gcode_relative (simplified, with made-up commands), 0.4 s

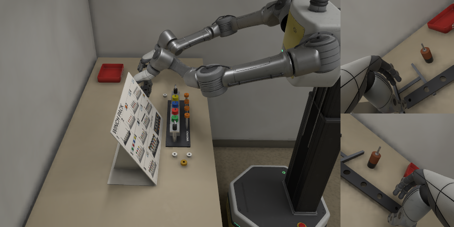R 750 -345 61, 0 0 -100, 100 5 0, 44, tips 14 21 134, 26 81 136, 7 81 135, -11 44 71. L 764 -84 99, -1 0 -100, -100 0 1, 43, tips 14 -21 134, 26 -81 135, 6 -81 135, -11 -43 71. Base. Camera 582 1278 988, 3 -80 -59, -100 -3 0

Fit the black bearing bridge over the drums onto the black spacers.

T1 G91 G1 X11.7 Y-16.0 Z-9.2 A0.2 B0.0 C-1.8 S43.8
T2 G91 G1 X0.5 Y0.4 Z-39.5 A0.0 B0.0 C0.0 S43.6
